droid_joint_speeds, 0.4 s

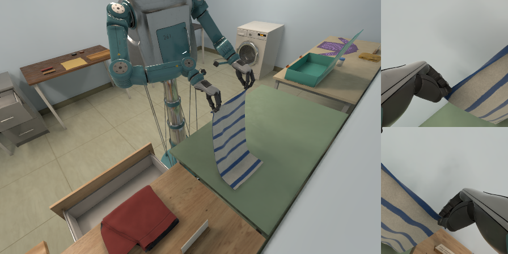R joints 52 33 -77 104 5 -72 78, 526 -123 1250, 30 -1 -95, 95 -2 30, 1, tips 12 39 124, 19 53 124, 3 56 126. L joints 31 18 -45 103 -5 -75 50, 529 106 1261, 30 1 -95, -95 -2 -30, 0, tips 12 -48 121, 20 -46 123, 3 -53 124. Torso joints 681. Base. Camera 963 -638 1745, -58 47 -67, 68 73 -7

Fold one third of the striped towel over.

[-0.13, 0.06, -0.02, 0.17, -0.04, -0.09, 0.05, 1.00, 0.000, 0.000, 0.000, 0.000, 0.000, 0.000, 0.000, 0.000, 0.000, -0.16, 0.06, -0.03, 0.17, -0.02, -0.08, 0.05, 1.00, 0.000, 0.000, 0.000, 0.000, 0.000, 0.000, 0.000, 0.000, 0.000, 0.000, 0.000, 0.000, 0.000]
